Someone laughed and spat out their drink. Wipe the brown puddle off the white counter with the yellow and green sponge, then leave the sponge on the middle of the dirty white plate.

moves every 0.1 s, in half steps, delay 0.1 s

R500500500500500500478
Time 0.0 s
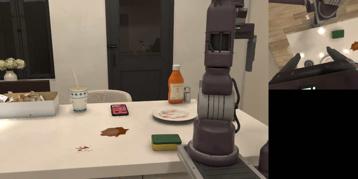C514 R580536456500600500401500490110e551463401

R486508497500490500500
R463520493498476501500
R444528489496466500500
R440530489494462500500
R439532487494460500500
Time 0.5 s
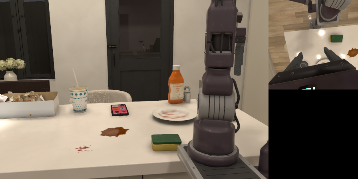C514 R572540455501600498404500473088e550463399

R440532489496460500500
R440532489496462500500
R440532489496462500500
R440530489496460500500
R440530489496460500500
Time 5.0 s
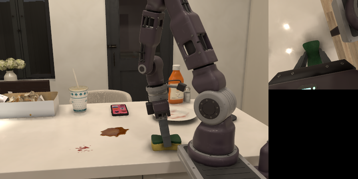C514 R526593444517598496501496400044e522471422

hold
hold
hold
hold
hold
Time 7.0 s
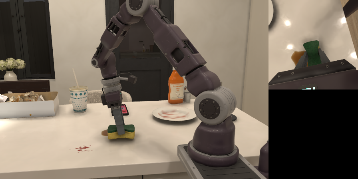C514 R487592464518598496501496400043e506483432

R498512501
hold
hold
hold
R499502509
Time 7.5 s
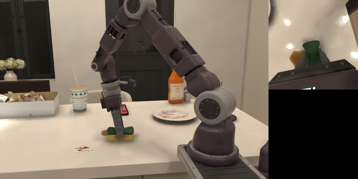C514 R486594464518598496501496400043e504484433

R499502526
R499502543
R499504554
R499504558
R499502560
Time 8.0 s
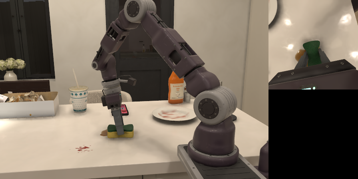C514 R486594472517598496501496400043e504487437

R500502562
R500504562
R492504557
R481504550
R467502538
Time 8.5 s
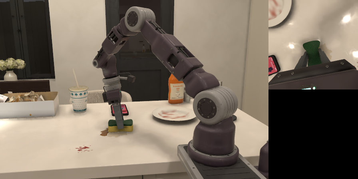C514 R485594486518598496501495400043e504493446

R454502520
R452504497
R458504473
R473504457
R486504446
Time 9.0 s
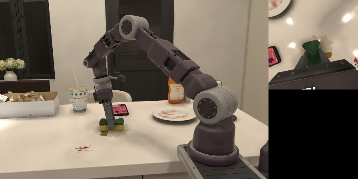C514 R475594487518598496501496400043e500499448

R497502441
R501502440
R501504440
R501504440
R503502441
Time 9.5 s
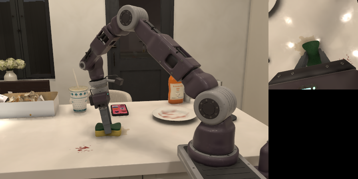C514 R474594473517598497501497400043e499493439

R502502444
R501504459
hold
R501502491
hold
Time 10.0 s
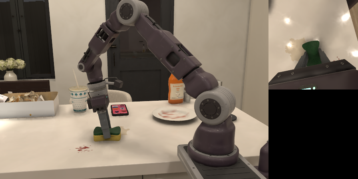C514 R475594464517598497501497400043e499489433

hold
R502474499
R508446503
R525428521
R548430537
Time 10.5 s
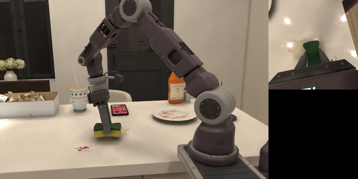C514 R476587464517598497501496400043e501486432

R570452555
R585478566
R591494570
R592498572
R592500572
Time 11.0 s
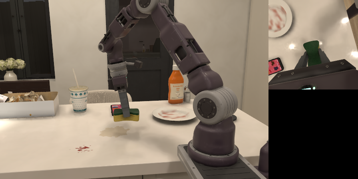C514 R494579479517599496501496400043e513481437

R592500572
R591500570
R592500572
R592500572
R590500573
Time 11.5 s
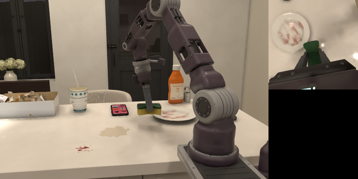C514 R517579496517598496501496400043e523482447

R590498573
R589500571
R585504566
R573512558
R552520542
